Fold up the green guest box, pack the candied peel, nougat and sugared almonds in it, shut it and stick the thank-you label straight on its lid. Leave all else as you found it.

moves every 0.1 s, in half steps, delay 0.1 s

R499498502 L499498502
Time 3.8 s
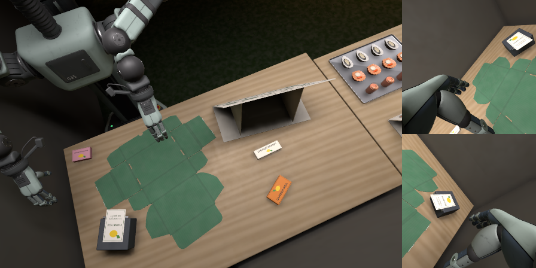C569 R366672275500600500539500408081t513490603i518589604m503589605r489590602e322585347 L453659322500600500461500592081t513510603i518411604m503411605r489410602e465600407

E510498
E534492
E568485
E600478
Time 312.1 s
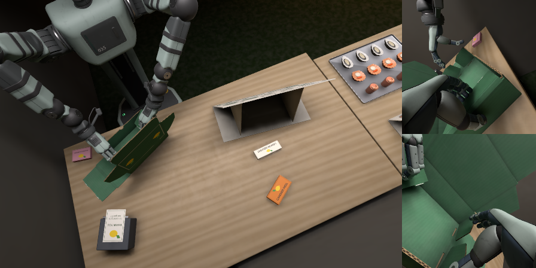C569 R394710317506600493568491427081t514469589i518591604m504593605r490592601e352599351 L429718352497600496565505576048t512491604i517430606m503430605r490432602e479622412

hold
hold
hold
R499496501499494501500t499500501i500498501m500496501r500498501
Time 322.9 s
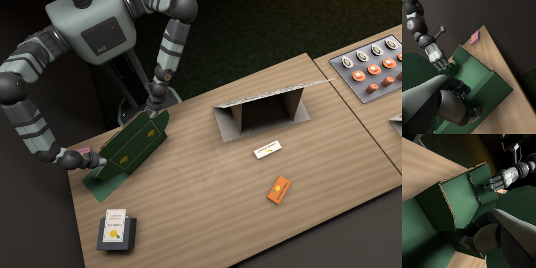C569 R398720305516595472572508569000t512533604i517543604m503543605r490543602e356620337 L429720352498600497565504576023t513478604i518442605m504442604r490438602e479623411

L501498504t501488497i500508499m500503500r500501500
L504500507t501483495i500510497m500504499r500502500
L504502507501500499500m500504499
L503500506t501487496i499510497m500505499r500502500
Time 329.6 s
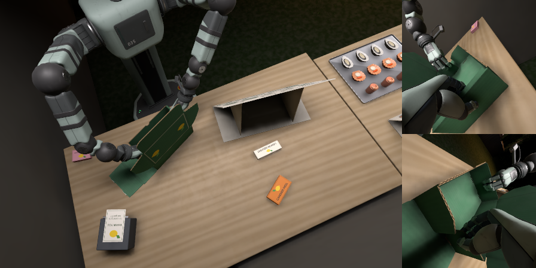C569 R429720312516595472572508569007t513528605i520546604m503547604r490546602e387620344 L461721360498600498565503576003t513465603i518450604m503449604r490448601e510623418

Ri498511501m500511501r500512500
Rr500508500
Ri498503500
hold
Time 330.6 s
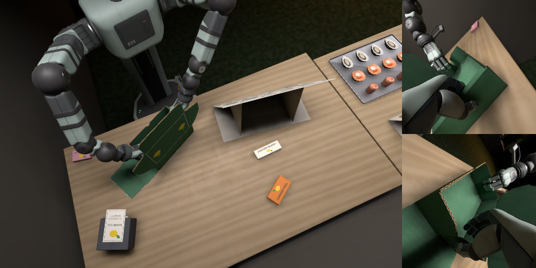C569 R429719311516595472572508569029t513519605i517560605m503559605r490560602e387619344 L461721360498600498565503576003t513465603i518450604m503449604r490449601e510623418

R497444506500502500500
R498448504506506500500
R499458501511512500500
R500470497514518501500 Lt504469480i499523488m502512494r500506498
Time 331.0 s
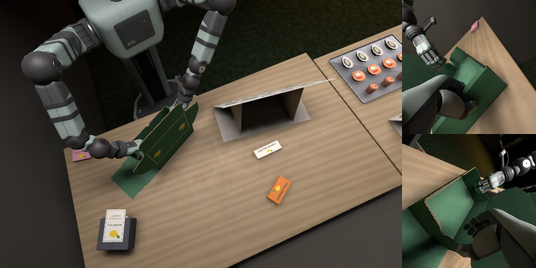C569 R429708312516595473574507567029t513519605i517560605m503559605r490560602e385612348 L461721360498600498565503576003t513465603i518450604m503449604r490449601e510623418

R502478496515522502500
R503480497517524501500
R501478499517524501500
R500478500517522501500
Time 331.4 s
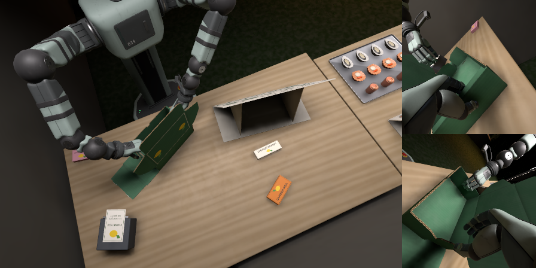C569 R429703311512598482583500556029t513519605i517560605m503559605r490560602e381610348 L461721360498600498565503576003t513465603i517450604m505449604r490449601e510623418

R501478499517522501500
R503478497517522501500
R503478497517522501500
R506478497517524501500
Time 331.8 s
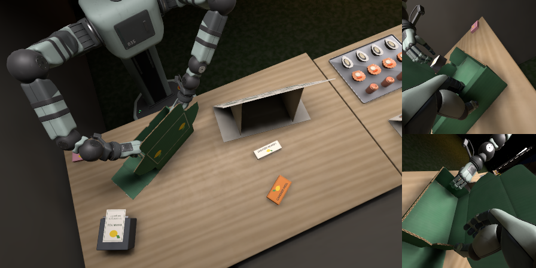C569 R429699311509599493591494541029t513519605i517560605m503559605r490560602e376610348 L461721360498600498565503576003t513465603i517450604m505449604r490449601e510623418

R507480496516524499500
R512484495509526497500
R516488494502526496500
R520492492500528494500
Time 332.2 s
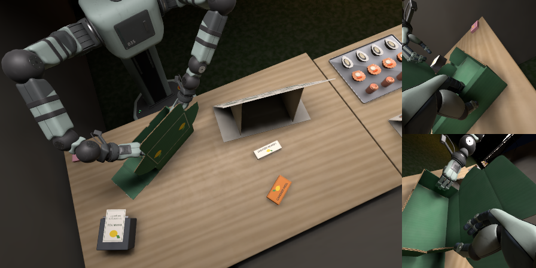C569 R431695309510600502597490523029t513519605i517560605m503559605r490560602e373610348 L461721360498600498565503576003t513465603i517450604m505449604r490449601e510623418

R522492491500528494500
R519494494502522496500
R514494495500516497500
R507496499499510499500 Lt502469480m499511494r501505498
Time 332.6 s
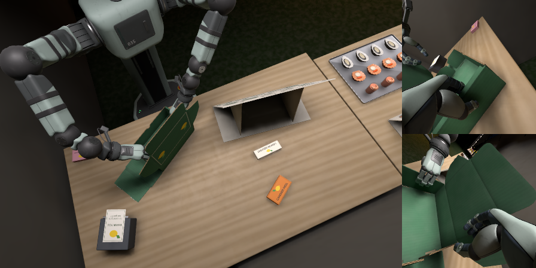C569 R435694307513599501599487504029t513519605i517560605m503559605r490560602e373608349 L461721360498600498565503576002t514465603i517449604m505450604r490451601e510623418

hold
hold
hold
R483502499500504500500
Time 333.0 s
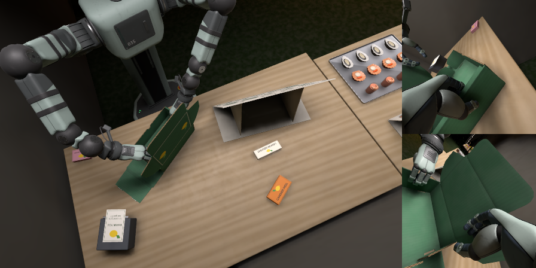C569 R436694307514599500599486500029t513519605i517560605m503559605r490560602e373607349 L461721360498600498565503576002t514465603i517449604m503450604r490451601e510623418

R462506494500510497500
R441506492499516496500
R427506492499520496500
R421508491499520496500
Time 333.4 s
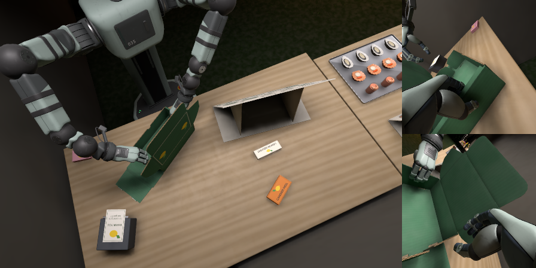C569 R429695305515599499599484493029t513519605i517560605m503559605r490560602e368607350 L461721360498600498565503576002t514465603i517449604m503450604r490451601e510623418

R421514491500520494500
R424520497499520493500
R425524501497518494500
R425524504496516493500
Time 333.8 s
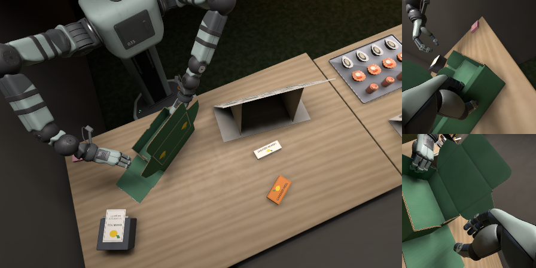C569 R412698303520598496596480478029t513519605i517560605m503559605r490560602e357608352 L461721360498600498565503576002t514465603i517449604m503450604r490451601e510623418

R425524504497518491500 Lt501469481r500505498
R425524504497518491500
R428526504497518491500
R429530506497516491500
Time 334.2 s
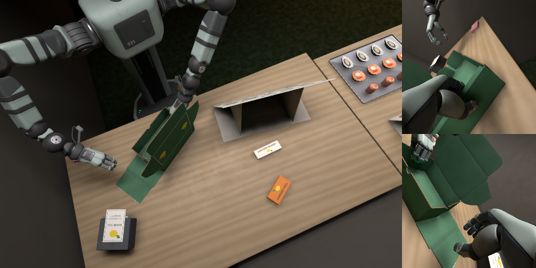C569 R398703303524597491591475468029t513519605i517560605m503559605r490560602e345611353 L461721360498600498565503576002t513465603i517449604m503450604r490451601e510623418

R433534507496516493500
R441544513496514493500e450546505
R454556518496512493500
R461564517496510493500
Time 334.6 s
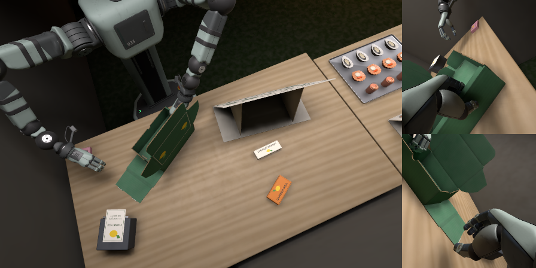C569 R382711304529595486584468457029t513519605i517560605m503559605r490560602e334619355 L461721360498600498565503576002t513465603i517449604m503450604r490451601e510624418

R468564513496508493500
R483554508
R494542503
R500522503
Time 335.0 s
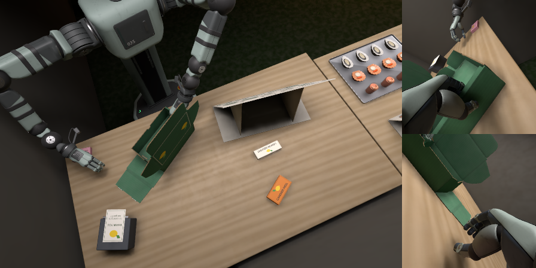C569 R376725306533593482580462453029t513519605i517560605m503559605r490560602e327632355 L461721360499600498565503576002t513465603i517449604m503450604r490451601e510624418

hold
hold
R501498501
hold
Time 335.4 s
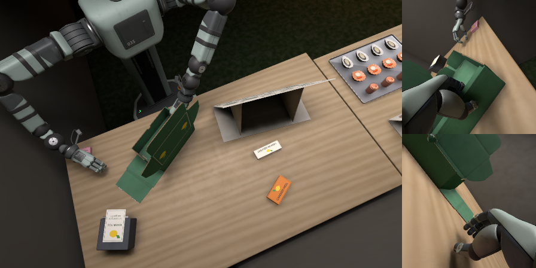C569 R376728306533593481580463453029t513519605i517560605m503559605r490560602e326635355 L461721360498600498565503576002t513465603i517449604m503450604r490451601e510624418

R500498503
Lt500470482m501510495
L500500503
L500502503t500471483
hold
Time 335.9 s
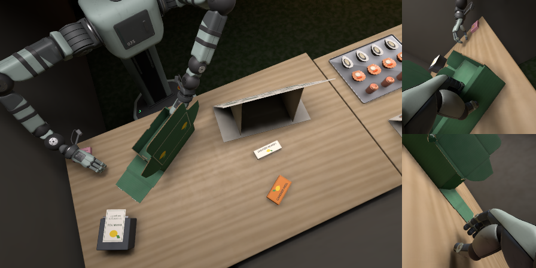C569 R376728306533593482580463453029t513519605i517560605m503559605r490560602e326635355 L461721360498600498565503576003t513465603i517450604m504450604r490451601e510624418

L500502503
L501502504497500503500t499472483i500522489m500509495
L503502506496500504500
L504502507493500504500
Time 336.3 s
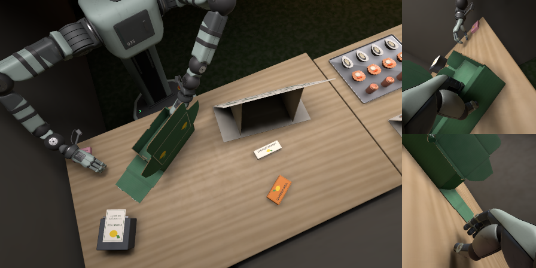C569 R376728306533593482580463453029t513519605i517560605m503559605r490560602e326635355 L461722360497600497565504576003t513465603i516450604m504450604r490451601e511624419

L504502507493500504500
L505502509493500504500
L505502509491500505500t500473485
L505502509491500505500
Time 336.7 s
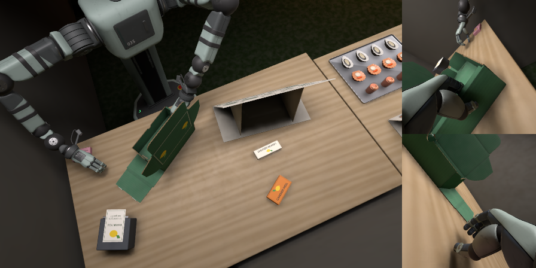C569 R375728306533593482580463453029t513519605i517560605m503559605r490560602e326635355 L461722361494599491565510576003t512465603i516449604m504450604r490451601e513626421

L505502506491500505500
L505502506493500504500
L505502506494500505500
hold
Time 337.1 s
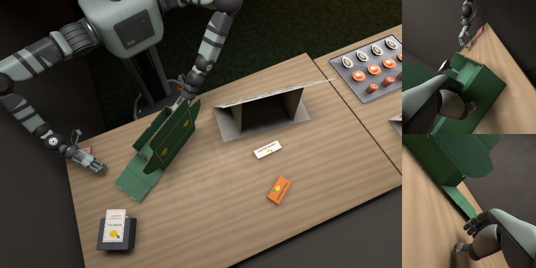C569 R376728306533593482580463453029t513519605i517560605m503559605r490560602e326635355 L462722361491599486564516575003t512465603i516450604m504450604r490451601e517628423

hold
hold
L503502506497500500500
L504502507494500503500
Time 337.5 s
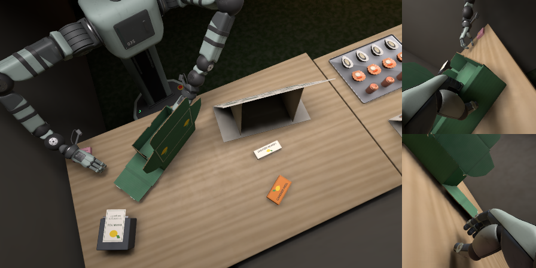C569 R375728306533593482580463453029t513519605i517560605m503559605r490560602e326635355 L462722362489598485564518575003t512465603i516450604m504450604r490451601e518629424

L504504507493500504500
L505504506491500505500
L507506507491500505500
L507506507491500505500
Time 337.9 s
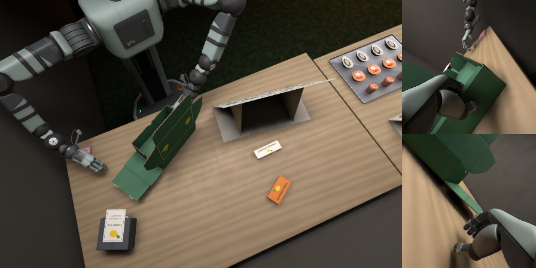C569 R376728306533593482580463453029t513519605i517560605m503559605r490560602e326635355 L462722362486597480563524573003t512465603i516450604m504450604r490451601e520631426

L504506507494500505500
L503506506496500504500
L504506504
hold
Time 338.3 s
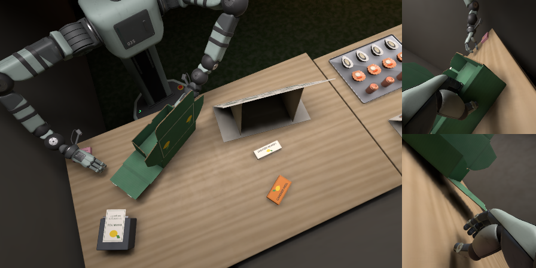C569 R376728306533593481580463453029t513519605i517560605m503559605r490560602e326635355 L463722363483595475563530572003t512465603i516450604m504450604r490451601e522634428

hold
hold
R503496500t500497500i500503500m500503500r500503500
R507496499501500504500t500494500i500506500m500507500r500506500
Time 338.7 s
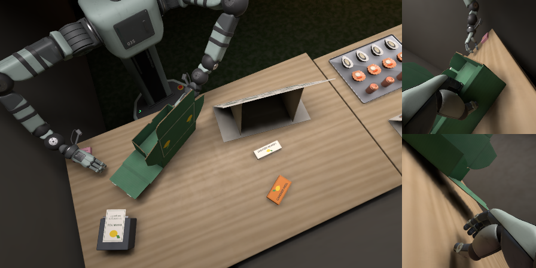C569 R375728306533593482580463453029t513519605i517560605m503559605r490560602e326635355 L463722363483595475563530572003t512465603i516450604m504450604r490451601e522635428

R510494499503500506500t500491500i500509500m500510500r500509500
R511494498503500506500t500489500i500511500m500511500r500511500
R512494495503500506500t500488500i500512500m500511500r500512500
R512496495504500507500t500488500i500512500m500511500r500512500
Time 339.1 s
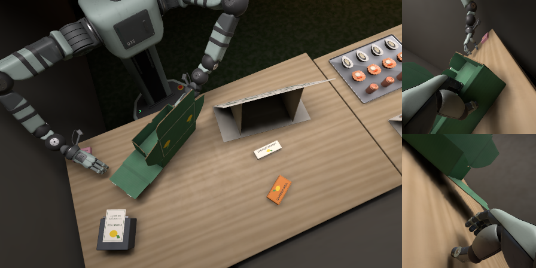C569 R377727305530594483581466453046t513511605i517568605m503569605r490569602e328633354 L463722363483595475563530572003t512465603i516450604m504450604r490451601e522635428

R514494495503500506500t500488500i500511500m500512500r500511500 Li500523488m499509496
R514496495503500506500t500488499i500511500m500512500r500511500
R513496493t500489498i500511498m501512499r500508500
R513498493501500501500t500489496i500510496m501511497r500511498 Li498521490m501508497
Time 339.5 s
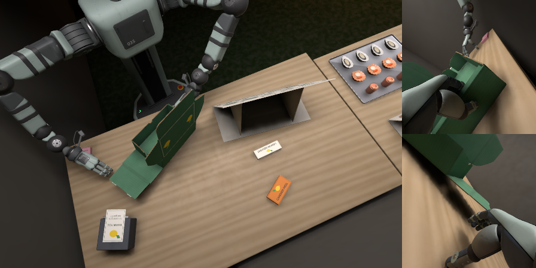C569 R380727304525596485583471452079t513494605i518585605m503585606r490585602e331631352 L463722363483595475563530572003t513465603i519450604m503450604r490451601e522635428

R513498493501500501500t500489495i500510495m500511495r500512496 L500506503500500500500
R513500493t500488494i500511494m500511494r500513493
R513500493t500488493i500512493m500512493r500511493
R514502492t499488492i500512492m500512492r500512491
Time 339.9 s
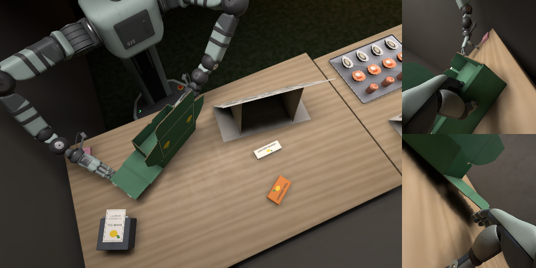C569 R382727302524596486583472452081t513483600i518596600m503597601r490597598e332631351 L463722363483595475562530572003t513465603i519449605m504450604r490451601e522635428

R516502491t500490491i500511491m500511491r500511492
R513502491m500507494 L501506504
R509502492m500504496e502508496
R507502493m500503498
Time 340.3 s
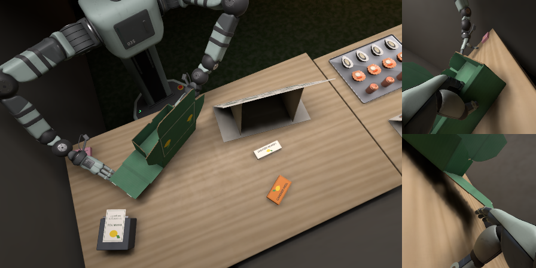C569 R385728299524596486583472452081t513470590i518609590m503610591r490611589e334632350 L463722363483595475562530572003t513465603i519449605m504450604r490451601e523635428

Rm500502498
hold
Rm500500499
hold
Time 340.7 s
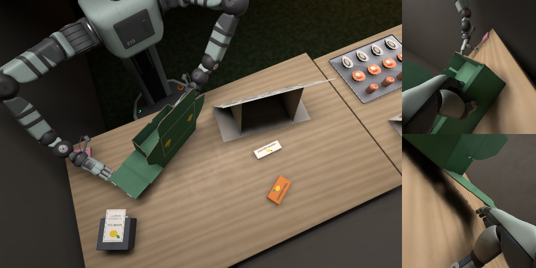C569 R386728299525596486583472452081t513469589i518610589m503612590r490611588e334633349 L463722363483595475562530572003t513465603i519449605m504450604r490451601e523635428

R501498501m500499500
R506498500501498501500 L500504503501500499500
R511496498501496501500m500500501 L499502501503500497500
R514496495m500500501 L497502500509500495500
R513496493499496501500m500500501 L496500498512502492500
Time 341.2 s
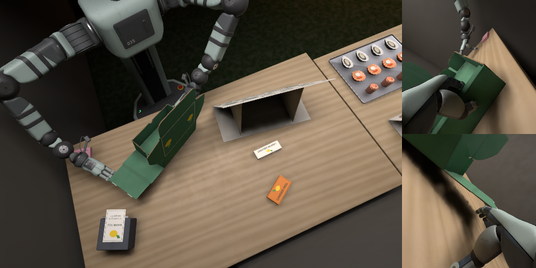C569 R387728298524596487584472453081t513469589i518610589m503611590r490611588e335633349 L463722363484596476562529573003t513465603i519449605m504450604r490452601e522634428

R512496495 L493500495513502491500
R511496498500496500500 L495500494515500489500
R508496500 L495500494517500489500
L493502493519500488500
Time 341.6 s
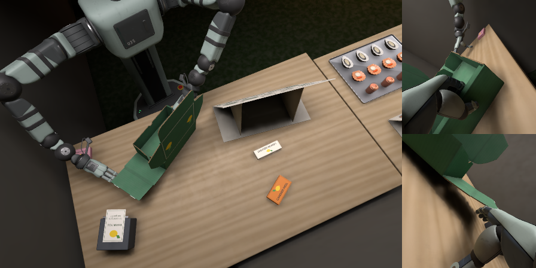C569 R390728297524596487585473455081t513469589i518610589m503611591r490611588e337633347 L462722362490598485564518575003t513466603i519449605m504451604r490453600e518629424

R501498501m501500500 L492502491516502488500t500471483i498521489
L493502493513502491500
L496502498509500495500
hold
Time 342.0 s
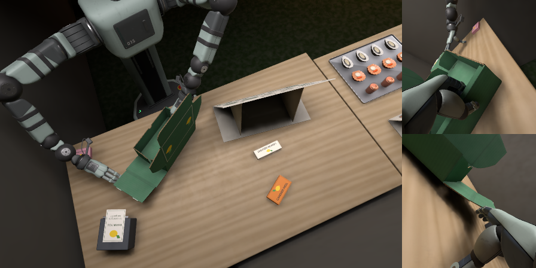C569 R390728297524596488585473455081t513469589i518610589m503610591r490611588e337633347 L461722360497600495565506576003t513466603i518450604m504452604r490454600e511624419

R501496504499500501500
hold
hold
hold
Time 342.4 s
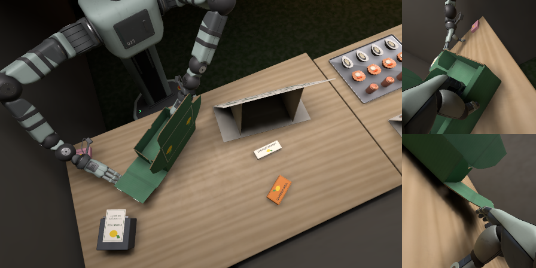C569 R390728297524596487585473455081t513469589i518610589m504610591r490611588e337633347 L461722360498600497564503576003t513467603i517450604m504452604r490454600e510624418

L501506504494502503500
L503508506488502508500i499521489m500506497r500501500
R501498501500500500500 L505508509481500512500
Rm500501499 L508508512478500515500
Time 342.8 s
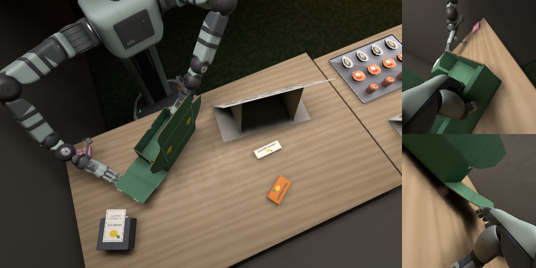C569 R390728297524596487585473455081t513469589i518610589m504610591r490611588e337633347 L461722360495600493565508576003t513467603i517450604m504452603r490454600e512625420

L509510513477502516500
L509510513477502516500e543556534
L509510513478500515500
L508510512480500513500
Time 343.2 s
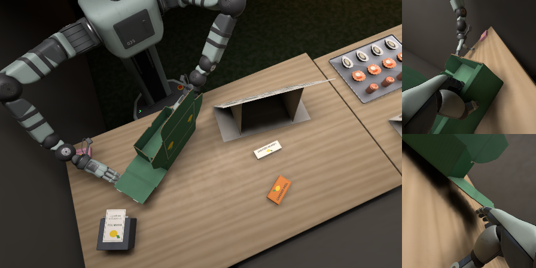C569 R390728297524596487585473455081t513469589i518610589m504611590r490611588e337633347 L462722361485597479563526573003t513466603i518449604m504451604r490454600e521634426

L507510510483500511500
L505508509488500508500
L504506507493500504500
hold
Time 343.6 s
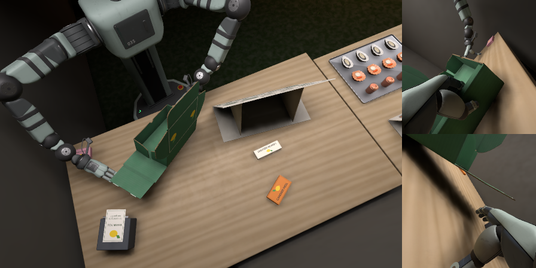C569 R390728297524596487585473455081t513469589i518610589m504611590r490611588e337633347 L463722363477591465560542569003t513465603i519449604m504451604r490453601e526642431

hold
R507498493499496499500
R516496485497492494500
R526496478497488491500
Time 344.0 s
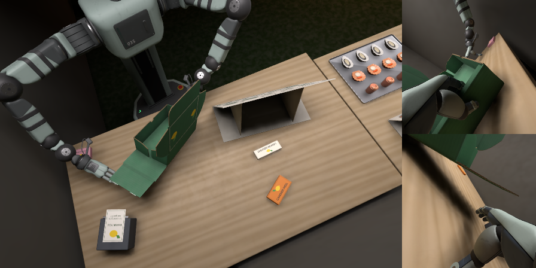C569 R390728296525596487586472456081t513469589i518610589m504611590r490611588e338634347 L463723363476590464559543568003t513465603i519449604m504451604r490453601e526642432

R532498473496484490500
R532496470495482488500
R529496473495482488500
R525496477496486490500
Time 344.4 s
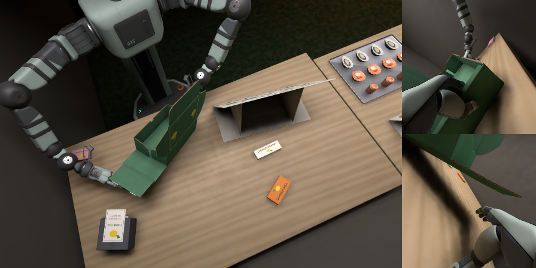C569 R397727290533594488588465467081t513469589i518610589m504611590r490611588e341641344 L463723363476590464559543568003t513465603i519449604m504451604r490453601e526642432

R520498484496490493500 L501504501501502499500
R512498492 L499504499507502496500
R504496499499498499500 L497502494513500491500
L496502493519500488500t499472484
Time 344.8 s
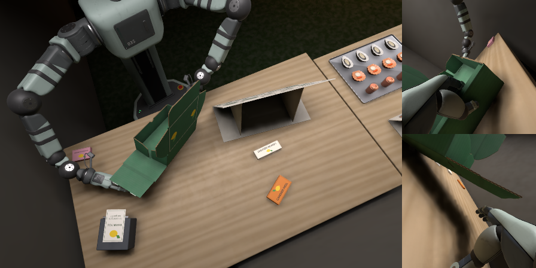C569 R401727286538592489588460474081t513469589i518610589m504611590r490611588e344647342 L463723363476590465560542568003t513465603i519449604m504451604r490453601e526641431

L499502493520500487500
L499502496517502487500
R503498503 L499500496515500489500
L500502497510500493500
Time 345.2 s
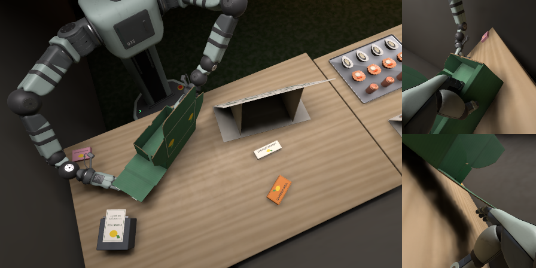C569 R401727286539592489588460475081t513469589i518610589m504611590r490611588e344647342 L462722361485596478563527573003t513466603i519449604m504451604r490453601e521633426

hold
hold
L500500500t498478489i498517492m500505498
Lt499492497i499506498m500502499r500501500
